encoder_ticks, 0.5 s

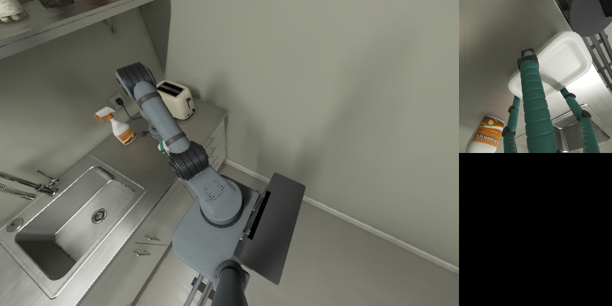R joints 19 4 49 110 0 19 60, 559 -193 66, 8 -1 -100, -100 3 -8, 114. Torso joints 937. Base. Camera -28 108 847, 25 -47 -84, -88 -47 0
2261,2098,2607,3299,2043,2268,2728,114,937,0,0,2048

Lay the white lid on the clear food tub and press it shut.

2261,2099,2613,3292,2039,2273,2729,102,937,0,0,2048
